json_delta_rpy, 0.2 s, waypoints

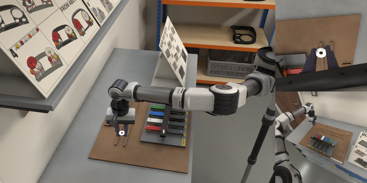R 808 253 107, 1 1 -100, 99 15 1, 22. Base. Camera 573 1006 915, 17 -78 -60, -98 -20 -2

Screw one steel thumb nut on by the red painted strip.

{"arm": {"position": {"x": -88.1, "y": -41.0, "z": 12.4}, "rotation": {"roll": -0.6, "pitch": 0.7, "yaw": 15.4}, "grip": 0.11}, "base": {"forward": 0.3, "left": 0.5, "turn_left": 0.0}}
